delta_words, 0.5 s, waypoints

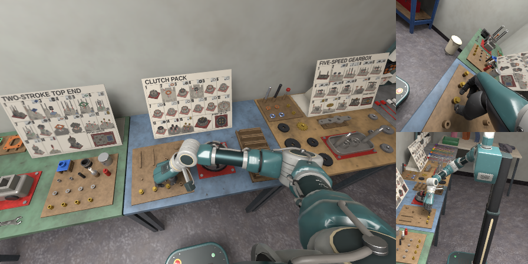R -126 677 242, 0 100 1, -98 0 -21, 13, tips 14 27 125, 15 67 125, 7 43 74, -10 40 66, -21 39 60. Base. Head -11 53. Camera 1527, 0 80 60, 100 0 0

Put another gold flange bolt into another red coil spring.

R down 9 tipaway 0 close 4t501504500i500497500m500501499r500500500l500500500 B500500500
